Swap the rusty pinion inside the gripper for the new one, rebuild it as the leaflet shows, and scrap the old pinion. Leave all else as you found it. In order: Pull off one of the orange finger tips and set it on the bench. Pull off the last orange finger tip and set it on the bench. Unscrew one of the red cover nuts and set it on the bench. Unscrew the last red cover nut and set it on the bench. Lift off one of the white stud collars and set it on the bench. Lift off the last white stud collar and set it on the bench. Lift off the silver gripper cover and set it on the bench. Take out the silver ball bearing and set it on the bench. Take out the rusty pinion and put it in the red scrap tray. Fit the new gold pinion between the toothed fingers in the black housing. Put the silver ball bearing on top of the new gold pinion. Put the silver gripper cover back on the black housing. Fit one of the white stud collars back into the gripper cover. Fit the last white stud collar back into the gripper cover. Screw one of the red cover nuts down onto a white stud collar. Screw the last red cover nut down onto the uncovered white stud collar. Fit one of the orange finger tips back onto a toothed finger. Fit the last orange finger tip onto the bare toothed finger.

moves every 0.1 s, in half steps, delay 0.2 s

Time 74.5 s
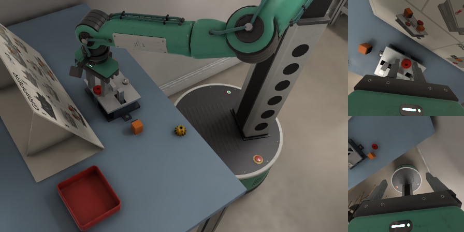C551 R484668515500600501476499597110e539648581 L471703430500600500431500573037e555619402

L502496502500614500463
L502496502500574500500
L502498500500530498500
hold
hold
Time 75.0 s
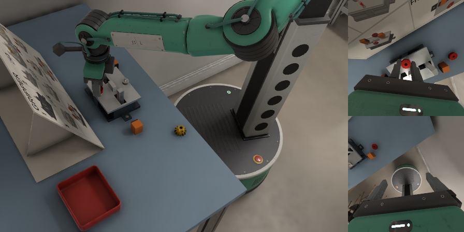C551 R484668515500600501476499597110e539648581 L471703430500600500512500599027e553615400

hold
L502498502500450500500
L502498502500400502500
L502498502500376502500
L502498502500376500500e505518515
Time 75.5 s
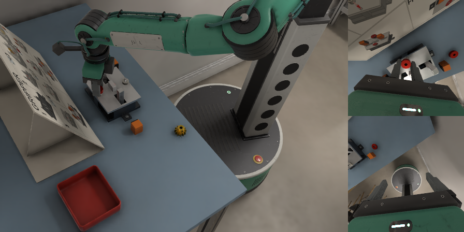C551 R484668515500600501476499597110e539648581 L470703430500600500490500600027e554617401

L502498502500378500500
L502498502500378500500
L502498502500378502500
L502498502498378502500
L502498502498376500500
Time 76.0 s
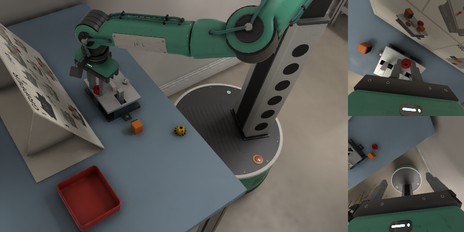C551 R484668515500600501476499597110e539648581 L470703430500600500407500536027e557622404

L502498502500378500500
L502498502500378502500
L502498502500378502500
L502498502500378502500
L502498502500376502500
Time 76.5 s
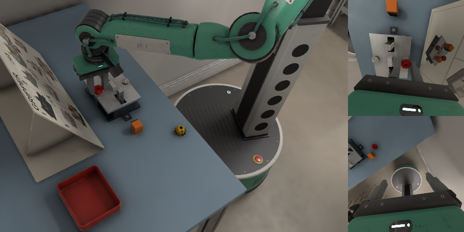C551 R484668515500600501476499597110e539648581 L471703430500600500426500433027e560629410

L502498502500378500500e502520530
L503498504500376500500
L503498504498380500500
L503498504498378500500
L503498504500378500500
